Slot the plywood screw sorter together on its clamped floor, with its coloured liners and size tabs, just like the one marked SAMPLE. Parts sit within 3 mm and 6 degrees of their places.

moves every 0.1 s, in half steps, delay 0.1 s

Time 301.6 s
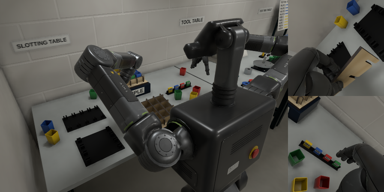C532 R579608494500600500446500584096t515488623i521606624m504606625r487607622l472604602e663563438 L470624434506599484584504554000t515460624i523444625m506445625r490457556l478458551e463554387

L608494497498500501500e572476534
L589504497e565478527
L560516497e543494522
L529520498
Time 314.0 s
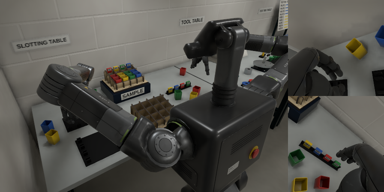C532 R579608494500600500446500584096t515488623i521606624m504606625r487607622l472604602e663564438 L408634411502600500549499587014t515467624i523439626m506438626r491460566l478461559e438564360

L409514473500484504500e483542499
L438522481500490504500
L465516490502494503500
L487508494
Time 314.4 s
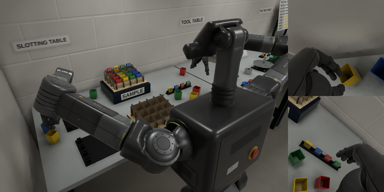C532 R579608494500600500445500584096t515488623i521606624m504606625r487607622l472604602e663564438 L394637407500600500542500591014t515467624i523439626m506438626r491460566l478461559e435571360

hold
L502498499
hold
L500502500t500498500i500502500m501503500
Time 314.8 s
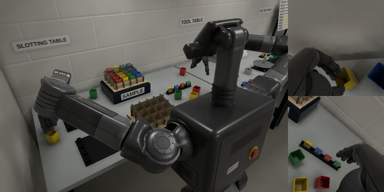C532 R579608494500600500445500584096t515488623i521606624m504606625r487607622l472604602e663564438 L393637407500600501542499591014t515467624i523439626m506438626r491460566l478461559e435571360

L504514502497498499500t500496499i500503499m500502499
L507528503497496499500t500499500i500502500m500502500
L506536501499496498500
L502532499e494528502
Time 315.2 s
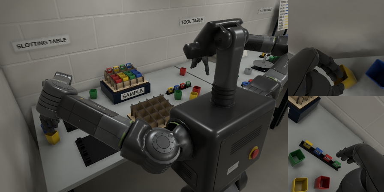C532 R579608494500600500446500584096t515488623i521606624m504606625r487607622l472604602e663564438 L394644408500600499540500592010t515465624i523441626m506441626r491460566l478461559e435574362

L501520497e492524495
hold
hold
hold
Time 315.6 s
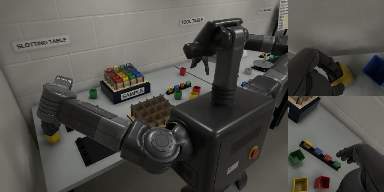C532 R579608494500600500445500584096t515488623i521606624m504606625r487607622l472604602e663563438 L394645408500600500540500592010t515466624i523441626m506441626r491460566l478461559e434577362

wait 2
Lt500498500i500504500m500503500
Lt500496500i500506500m500506500
Lt500496500i500506499
Lt500496500i500506499m500506499
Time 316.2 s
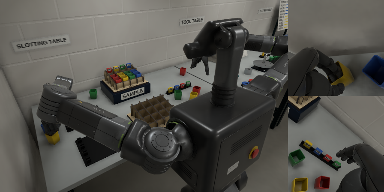C532 R579608494500600500445500584096t515488623i521606624m504606625r487607622l472604602e663563438 L394645408500600500540500592003t515463624i524445626m506445626r491460566l478461559e434577362

Lt500499500i500503500m500502500
L501496497t500495498i499503499m500502498r500499499
L501492497t501489496i499504498m500504497r500500497l501499498
L501472497t502485494i498506497m500506496
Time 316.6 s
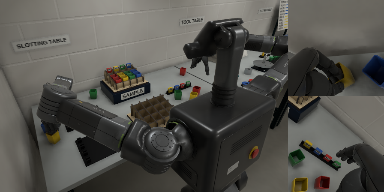C532 R579608494500600500446500584096t515488623i521606624m504606625r487607622l472604602e663563438 L394645408500600500540500592000t515462624i523448626m506447625r491460565l478461559e434577362

L502450499r500500497l501499497
L507430500501504502500i498507497r500500497
L518428502498508501500t501488496l500500498
L536442508498518501500r499500497l500500498e507464488
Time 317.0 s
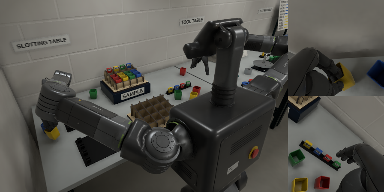C532 R579608494500600500446500584096t515488623i521606624m504606625r487607622l472604602e663564438 L395633408500600500542500591000t515461623i523448625m507447625r491460561l479460556e435572360

L555462515498528501500e507464486
L569478518498536501500r500499497l500500498e506468484
L574484519498538501500e506474487
L576490518498540501500m499506498r500499498l500499498e506478491
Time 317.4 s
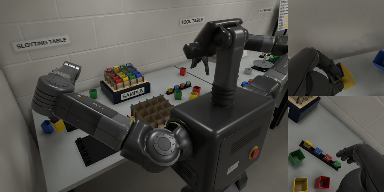C532 R579608494500600500445500584096t515488623i521606624m504606625r487607622l472604602e663564438 L406628411499600498559502581000t515461624i523448625m507447625r490460558l479460554e436565357

L576490518498540501500
L577492519498540501500
L577490519498540501500m499506497r500499499l500499499
L577492519498540501500
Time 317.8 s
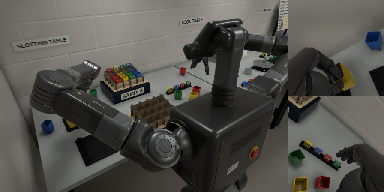C532 R579608494500600500445500584096t515488623i521606624m504606625r487607622l472604602e663564438 L421627415497600498579504561000t515461624i523448625m506447625r490459557l478459552e437562356

L577492519500540500500e513480508
L577492519500540500500r499498499e513480508
L576490518498542501500e515480512
L577492519498542501500e515484516
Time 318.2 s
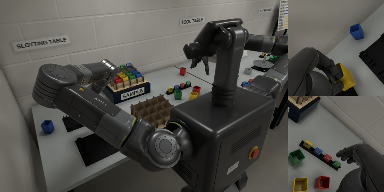C532 R579608494500600500446500584096t515488623i521606624m504606625r487607622l472604602e663564438 L437625420495600498593505537000t515461624i523448625m506447625r490457556l478458551e440558358

L575492520500540500500e516484518
L576492518500540500500e517484520
L576490518501540502500e519486521
L576492518499540503500e521486525
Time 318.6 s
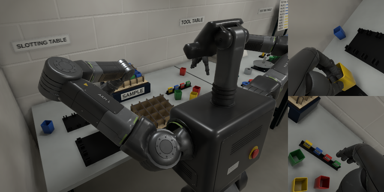C532 R579608494500600500445500584096t515488623i521606624m504606625r487607622l472604602e663563438 L454623424493600499600507505000t515461624i523448625m506447625r490457556l478458551e444554362

L577492519501542502500e522486524
L574492519500540500500e521484522
L574492519500540500500
L574492519501540502500
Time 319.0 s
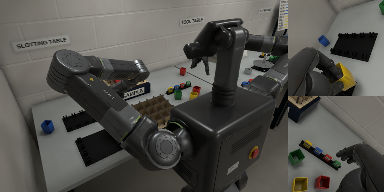C532 R579608494500600500445500584096t515488623i521606624m504606625r487607622l472604602e663563438 L468622428492600501598508480000t515461624i523448625m506447625r490457556l478458551e448551367

L575492516501540502500
L576490518501540502500
L574490519503540501500e526488521
L574492519503542501500e525488520
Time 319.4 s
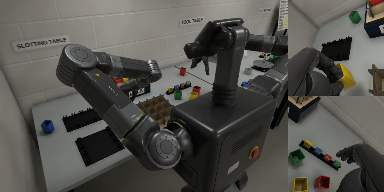C532 R579608494500600500445500584096t515488623i521606624m504606625r487607622l472604602e663563438 L484621433491599504588510454000t515461624i523448625m506447625r490457556l478458551e453549372

L576492518501542502500
L575492516501540502500
L573496517502540499500
L571502518502540499500
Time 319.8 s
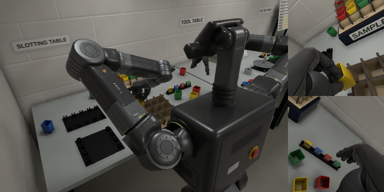C532 R579608494500600500446500584096t515488623i521606624m504606625r487607622l472604602e663563438 L499620437491599507571512430000t515461624i523448625m506447625r490457556l478458551e458548377

L565512515503536501500e523504528
L543528511503524501500e517510527
L518538502e508516523
L503530498499502498500e503514515
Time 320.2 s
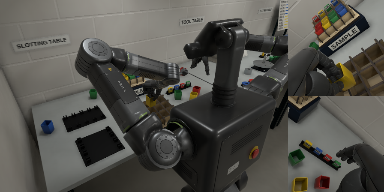C532 R579608494500600500445500584096t515488623i521606624m504606625r487607622l472604602e663564438 L510624440492599510555513417000t515461624i523448625m506447625r490457556l478458551e461551383

hold
hold
hold
hold
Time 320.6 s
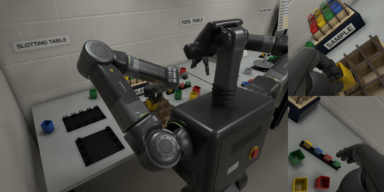C532 R579608494500600500445500584096t515488623i521606624m504606625r487607622l472604602e663564438 L511626440493599510554512417000t515461624i523448625m506447625r490457556l478458551e461551383

L496506498503500501500
L493516497
L493524497501500502500
L496528498
L499534498
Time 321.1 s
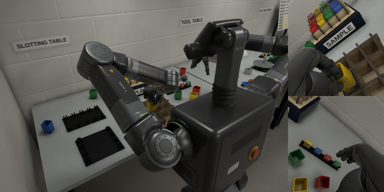C532 R579608494500600500446500584096t515488623i521606624m504606625r487607622l472604602e663564438 L510630440492599511554513417000t515461624i523448625m506447625r490457556l478458551e461553385

L499538498
L499534498496502498500
L499526498491500494500
L497518499490500492500
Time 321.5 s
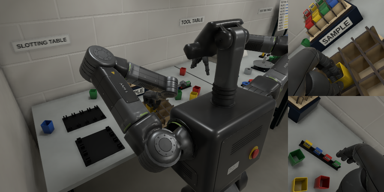C532 R579608494500600500446500584096t515488623i521606624m504606625r487607622l472604602e663564438 L510637440493599509554511416000t515461624i523448625m506448625r490457556l478458551e460558388

L497516499490500492500
L497514499492500491500
L499514498493500493500e496506500
L499508498495500496500
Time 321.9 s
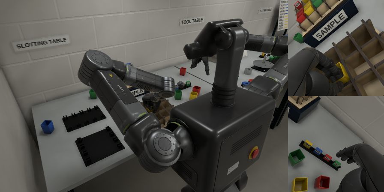C532 R579608494500600500445500584096t515488623i521606624m504606625r487607622l472604602e663564438 L510641440499600502554503416000t515461624i523448625m506448625r490457556l478458551e458561387

hold
hold
hold
hold
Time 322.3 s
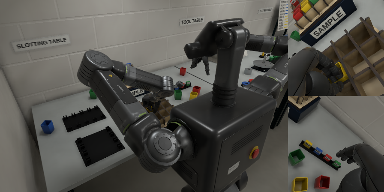C532 R579608494500600500445500584096t515488623i521606624m504606625r487607622l472604602e663563438 L510641440500600501554501416000t515461624i523448625m506448625r490457556l478458551e458560387

Lt501493498i500503499m500503499
Lt499500500i500501500m500501500
Lt500501500i500499500m500499500
Lt500502500i499498500m500498500
Lt500502500i500498500m500498500
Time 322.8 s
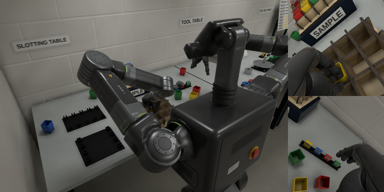C532 R579608494500600500445500584096t515488623i521606624m504606625r487607622l472604602e663563438 L510641440500600501554501416001t515462624i523446626m506446626r490457556l478458551e458560387

Lt500503500i500497500m500497500
Lt500504500
Lt500504500
Lt500504501
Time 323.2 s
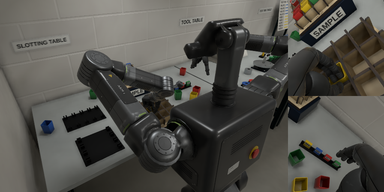C532 R579608494500600500445500584096t515488623i521606624m504606625r487607622l472604602e663563438 L510642440500600501554501416005t515464623i523443625m506443626r490457556l478458551e458560388

Lt500504501
L498488497
L498464497t500504501
L485444495500498500500t500501501i500498500m500498500r500501501l500501501
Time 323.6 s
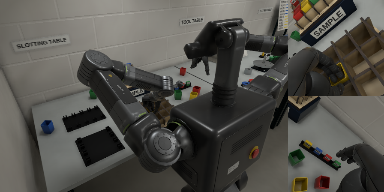C532 R579608494500600500445500584096t515488623i521606624m504606625r487607622l472604602e663563438 L510639440500600500554500416009t515467624i523443626m506443626r490457556l478458551e458559386

L462438493500492500500t500498500r500501502l500500503
L430452488500486500500r500502506l500501504
L404472484500480500500r500501504l501502506e452490433
L387490480500476500500r500501507l501502504e444504429
